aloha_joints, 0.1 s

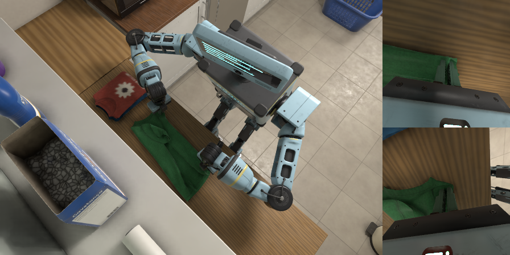R joints 92 64 -74 136 80 -94 -13, 349 -259 917, 0 0 -100, -99 12 0, 6. L joints 99 34 -81 120 80 -97 79, 398 113 918, 0 1 -100, 10 99 1, 7. Torso joints 431. Base. Camera 691 257 2134, -29 -26 -92, -69 72 2
[1.731, 0.591, -1.413, 2.097, 1.391, -1.693, 1.377, 0.07, 1.602, 1.118, -1.295, 2.375, 1.402, -1.634, -0.221, 0.05, 0.431, 0.000, 0.000, 0.000]

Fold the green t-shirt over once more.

[1.729, 0.590, -1.414, 2.096, 1.390, -1.691, 1.377, 0.06, 1.593, 1.152, -1.294, 2.381, 1.401, -1.623, -0.246, 0.07, 0.431, 0.000, 0.000, 0.000]
